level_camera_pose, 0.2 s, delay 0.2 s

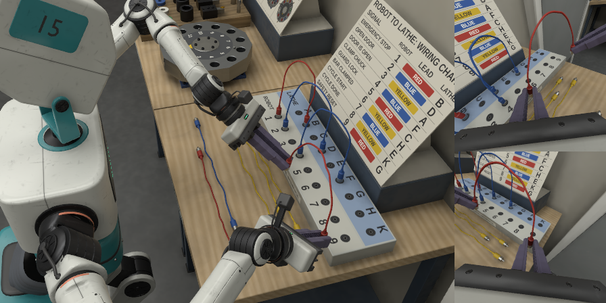R 199 870 636, 62 61 50, 68 -8 -73, 14. L 142 871 869, 73 62 -30, -43 6 -90, 14. Base. Camera 973, 0 69 72, 100 0 0
R550718409562561550568492427014 L535718467573562470457506410014 B500500500

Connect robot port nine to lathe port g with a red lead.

R558719413568550553561499421000 L553719460580551469464500407000
